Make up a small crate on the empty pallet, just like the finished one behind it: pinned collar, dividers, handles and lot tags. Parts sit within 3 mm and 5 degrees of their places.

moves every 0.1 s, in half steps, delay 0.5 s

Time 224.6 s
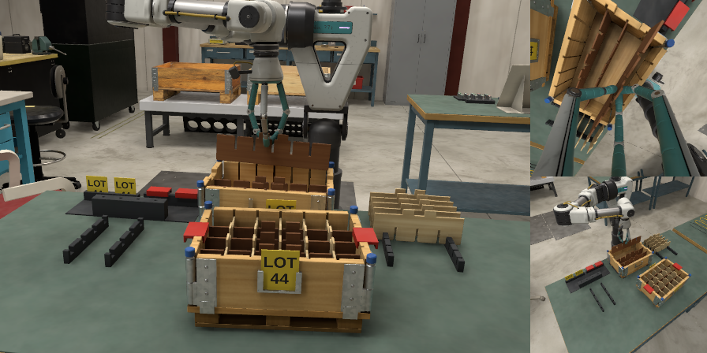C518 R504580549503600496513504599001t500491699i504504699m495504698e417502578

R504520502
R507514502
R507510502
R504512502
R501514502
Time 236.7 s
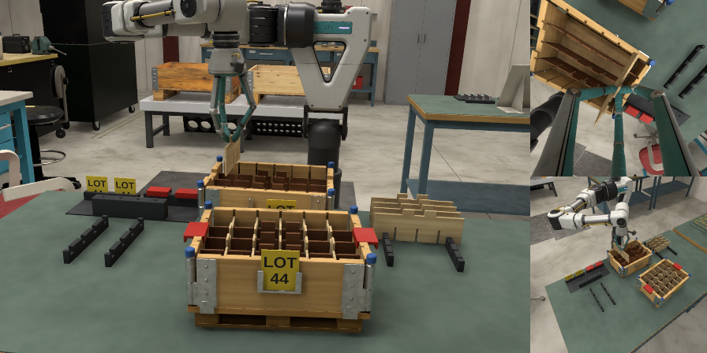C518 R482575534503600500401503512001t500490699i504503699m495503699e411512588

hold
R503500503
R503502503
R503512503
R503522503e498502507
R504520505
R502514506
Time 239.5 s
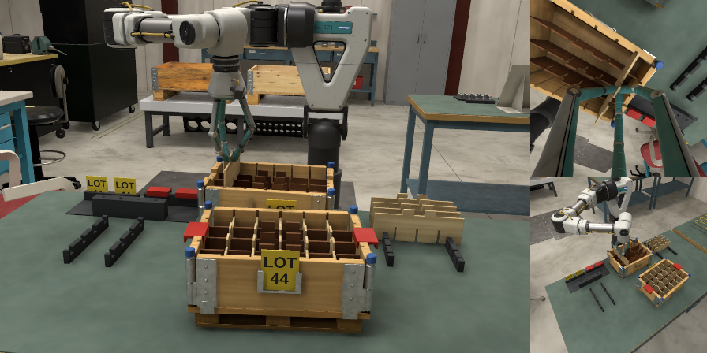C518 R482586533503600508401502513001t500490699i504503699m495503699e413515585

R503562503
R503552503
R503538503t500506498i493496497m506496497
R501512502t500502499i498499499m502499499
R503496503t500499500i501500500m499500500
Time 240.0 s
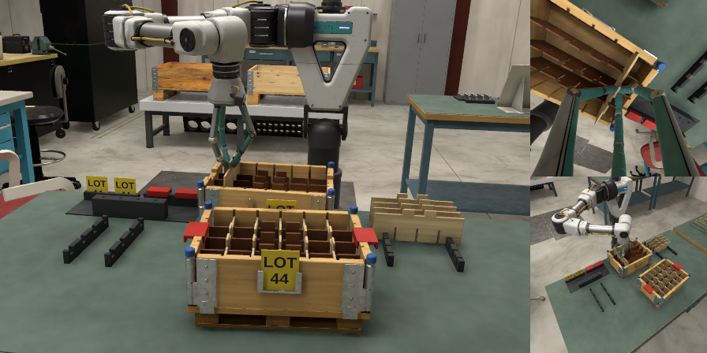C518 R482592533503600508401502513001t500490699i504503699m495503699e413517585

R503488503t500499500i501500500m499500500
Rt500498500i502501500m498501500
Rt500498500i502501500m498501500
Rt500496500i503502500m497502500
Rt500498500i505503500m496502500
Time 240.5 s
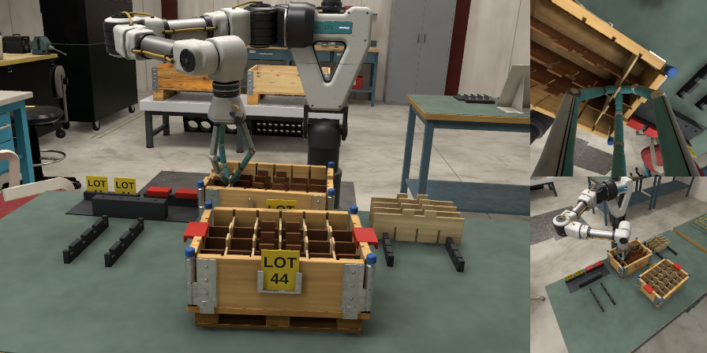C518 R481599533503600508401501513003t500489699i505504699m494504699e413520585

Ri505502500m496502500
R504488502t500501500
R504470502
R521456503500508500500
R551454507500520503500e512484474
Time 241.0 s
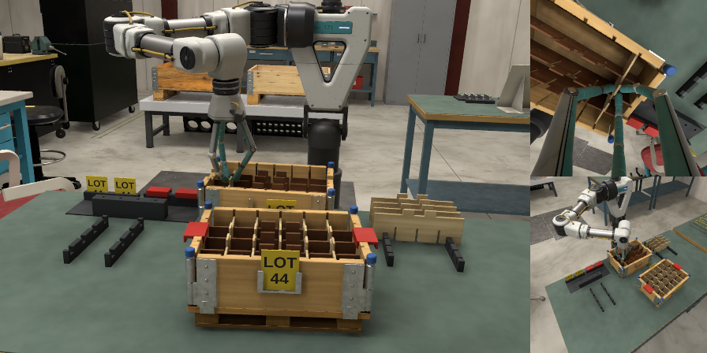C518 R481598533503600508401502513012t500485699i509506699m490506699e413520585

R588464512500536503500t500495500i504502500m496502500e530486446
R625476515500550506500e546490419
R646488518500558506500i503502500
R656494520498562507500
R659498520497566505500
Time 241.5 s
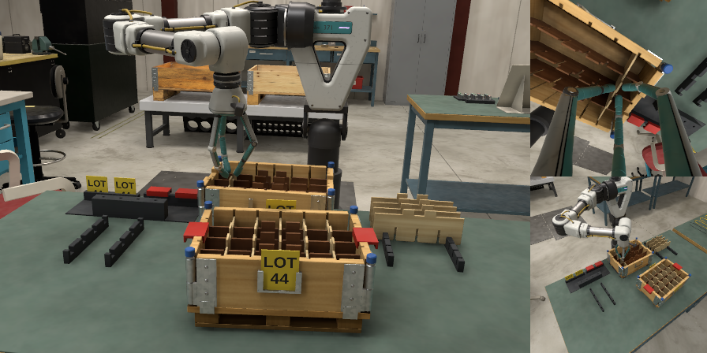C518 R484593533503600508402501517015t500486699i512507699m488507699e414518583

R659498520495566504500
R660498522497566503500
R658498523497566503500e621502408
R657500522497566503500e630500416
R657500522497566503500
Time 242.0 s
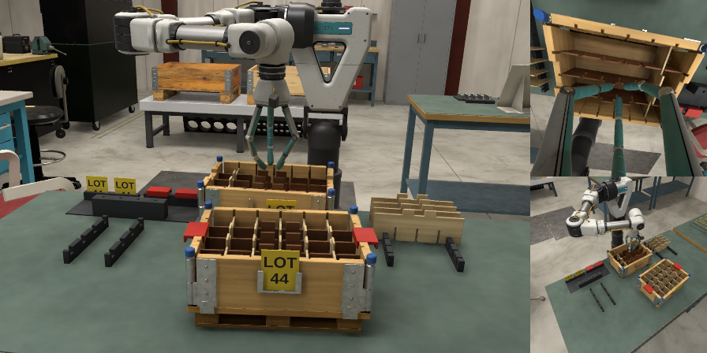C518 R513590536501600506416498555024t500481699i516509699m484509699e429517561

R659500520497566503500
R659500520496566501500
R657500522496566501500
R656500523496566501500
R642506522497560500500
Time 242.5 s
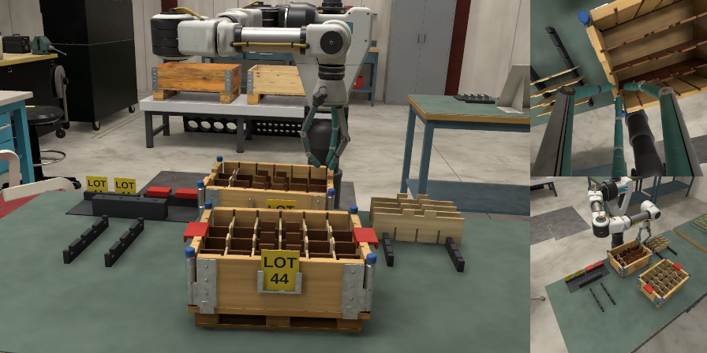C518 R546590540500600503451497587024t500481699i516509699m484509699e458518541

R619516517497550500500
R584534513497536500500
R548554507
R519566504
R504566502
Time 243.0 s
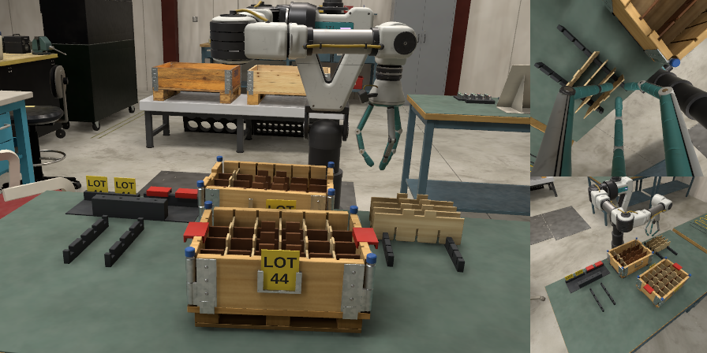C518 R578591544499600501496499600024t500481699i516509699m484509699e491519532

R500552503
R501530502499500498500
hold
hold
hold
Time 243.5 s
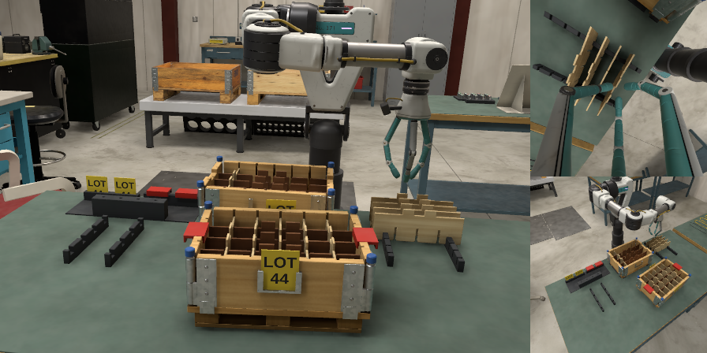C518 R589601545499600500512500599024t500481699i516509699m484509699e502524532

R500512503
R500524503t500502500i498499500m501499500
R500532503t500503499i495497499m504497499
R501530502t500501500i498499500m501499500
R503522503t500504500i496498500m503498500
Rt500503501i497498501m503499501
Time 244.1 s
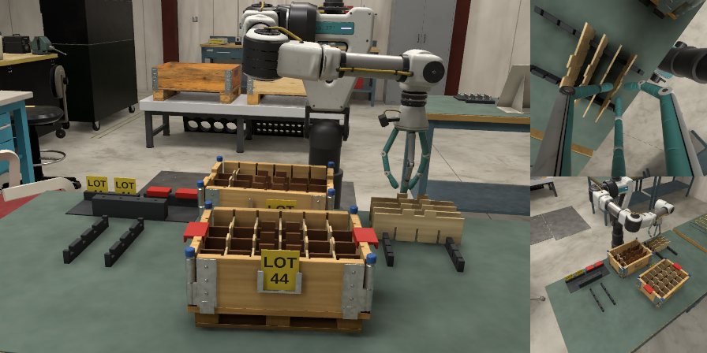C518 R589605545500600500512500599024t500481699i516509699m484509699e502527532

Rt500504500i496498500
Rt500504500i496497500m504498500
Rt500505500i495497500m504497500
Rt500504500m504497500
Rt500499500i500500499m504498500
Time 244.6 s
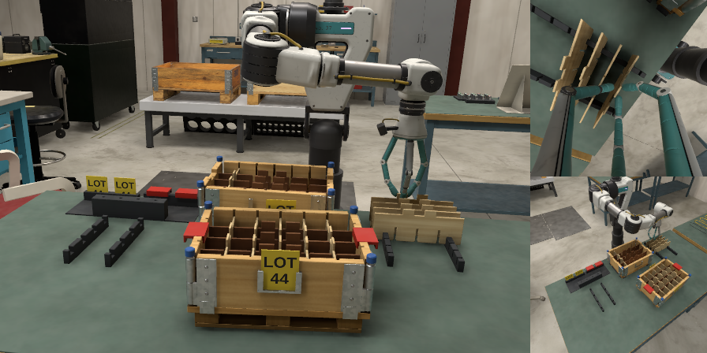C518 R589611545500600500512500599016t500485699i512507699m487507699e502530533

Rt500499500i501500500m505497500
Ri501500500m505497500
Rt500506498i494496498m504497497
Rt500510497i488493495m508495495
Rt500510497m508494495
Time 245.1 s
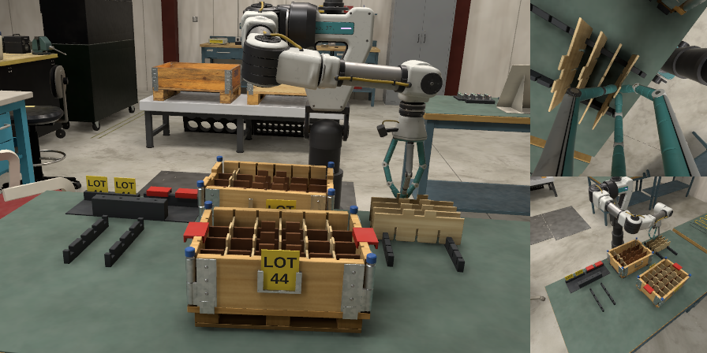C518 R589612545500600500512500599005t500490700i506504700m492505700e502530533

Rt500508498m509494496
R501494502m508495496
R501476502
R501452502t500507497
R503416500t500508497m508494496
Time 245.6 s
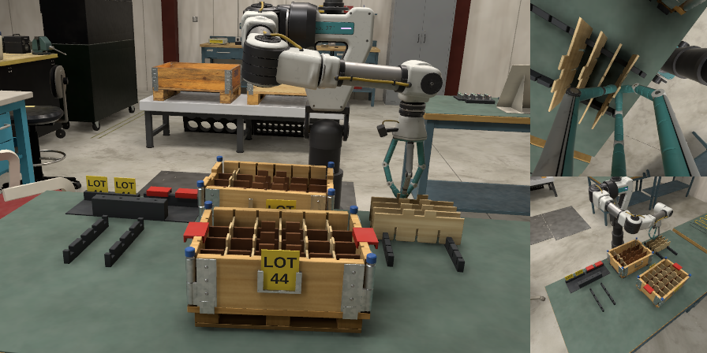C518 R589612545500600500512500599001t500490699i505503699m496503699e502530533

R501386502
R504370502
R500372503500498500500
R482392500500490500500
R458414496500478500500
